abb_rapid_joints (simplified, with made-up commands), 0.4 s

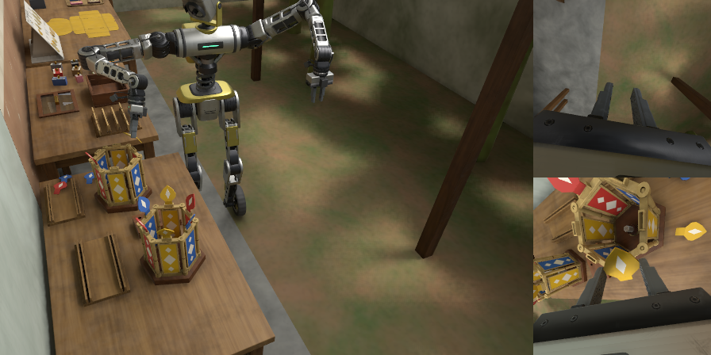R joints 63 85 -68 124 58 -80 -48, 411 -406 270, 39 -26 -88, -92 -5 -39, 53. L joints -34 133 16 91 127 -67 17, 452 393 340, 1 0 -100, -7 100 0, 30. Torso joints 470. Base. Camera 1920 -434 1233, -72 30 -63, 34 94 5
T_ROB_R: MoveAbsJ [62.6,84.6,-67.6,124.0,58.3,-79.9,-47.9], v10, fine, tool0;
T_ROB_R: g_MoveTo 53.0;
T_ROB_L: MoveAbsJ [-34.0,133.3,16.0,90.8,127.2,-67.4,16.6], v10, fine, tool0;
T_ROB_L: g_MoveTo 29.6;
Set_torso [470.3];
Set_base [0.0,0.0,0.0];

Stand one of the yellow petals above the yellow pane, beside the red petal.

T_ROB_R: MoveAbsJ [64.4,83.7,-66.0,119.6,58.5,-77.6,-67.8], v100, fine, tool0;
T_ROB_R: g_MoveTo 48.2;
